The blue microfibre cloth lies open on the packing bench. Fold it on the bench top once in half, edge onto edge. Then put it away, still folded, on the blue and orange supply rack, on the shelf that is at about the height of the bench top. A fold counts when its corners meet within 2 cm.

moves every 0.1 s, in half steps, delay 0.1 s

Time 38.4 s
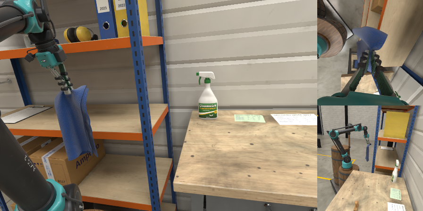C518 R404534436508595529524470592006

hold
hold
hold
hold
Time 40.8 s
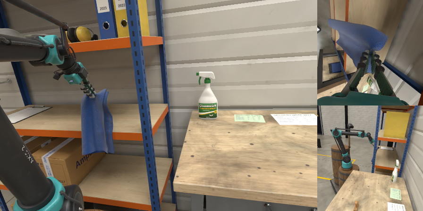C518 R414550474516577561519436575006

R520546572522500494500
R518546573520500495500
R518546573519500496500
R518544573517500497500
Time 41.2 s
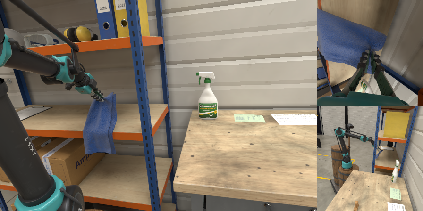C518 R418561490519567572517426565006

R521540574512500497500
R520536572508500498500
R520534572506500499500
R517530571
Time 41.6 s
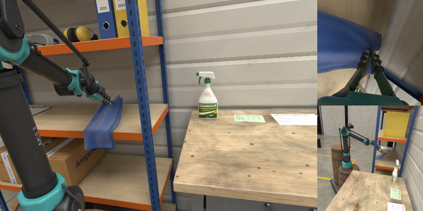C518 R422569504520563576515422561006

R517528571
R519528570
R519528570
R518526569
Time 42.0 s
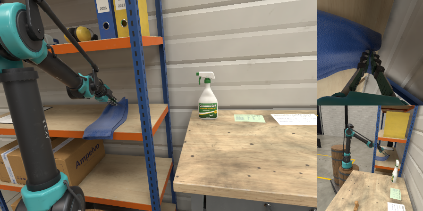C518 R426576520520562576515421560006

R518526561
R515524552
R512524547
R512524544
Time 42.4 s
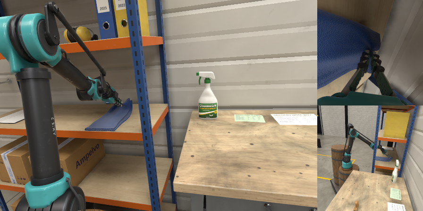C518 R430583535520562576515422560006

R513524541
R511522538
R509520534
R505510520
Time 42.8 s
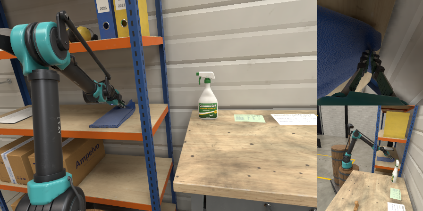C518 R432588543520562576515422560006

hold
R500496496
hold
hold
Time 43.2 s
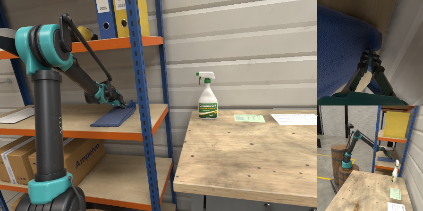C518 R433589544520562576515421560006

hold
hold
R500496496
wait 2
R501496497
hold
R502494499500502500503
R502488503
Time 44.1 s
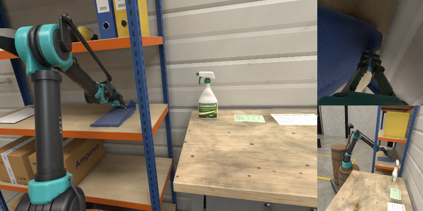C518 R433589544520562576515421560006

R501486506502500499510
R501486506
R502488503502500499527
hold
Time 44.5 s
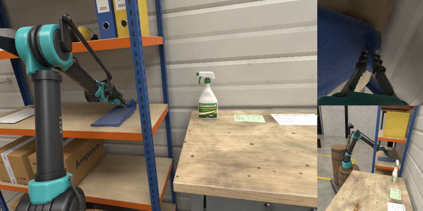C518 R433587546520562576515421560019

hold
hold
R498488492
R496472481
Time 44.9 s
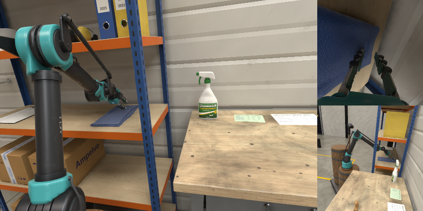C518 R433586546520561576515421560034

R493458469
R491456461
R487458454
R485464444
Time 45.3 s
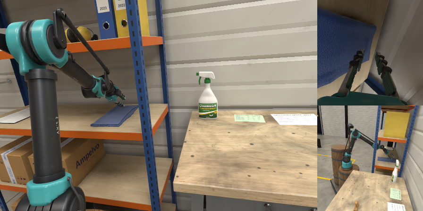C518 R432580541520562576515421560035

R483468429
R479468415
R477470407
R475470403
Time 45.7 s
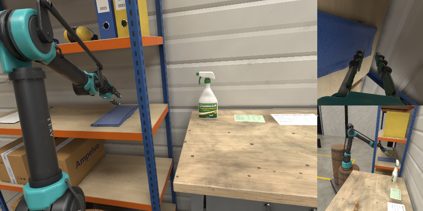C518 R428573526520561576515421560035

R475470403498500501506
R475472403497500502500
R476474405494500501519
R476474405492500502500
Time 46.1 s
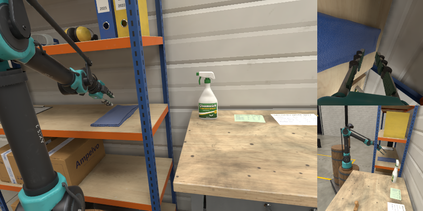C518 R422566503520563575516422561042

R474474406490500503524
R476474405488500503500
R474474406486500504531
R474476406484500505500
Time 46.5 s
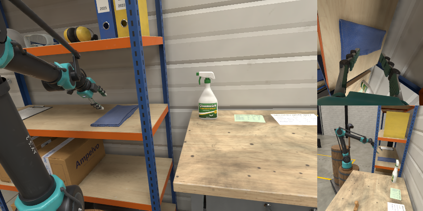C518 R418562485519568571517426566070

R475476408484500505524
R477476411486500504500
R479480422488500503521
R482484439489500502500
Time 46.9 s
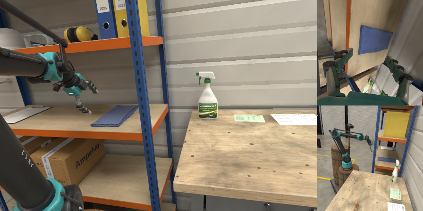C518 R412557465517575563519434573106

R489490462492500502500
R495494484
hold
hold
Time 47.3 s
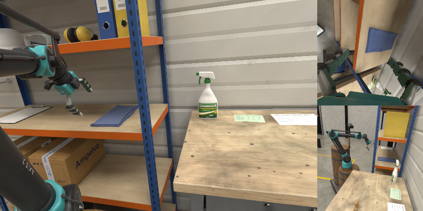C518 R410555456516579559520438576116

hold
hold
R498498501
R498500504
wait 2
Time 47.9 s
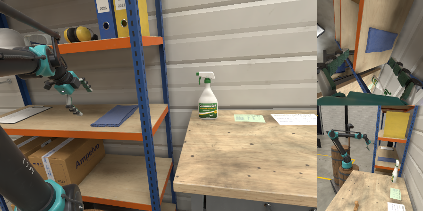C518 R410555457516579559520439576116

hold
hold
hold
hold
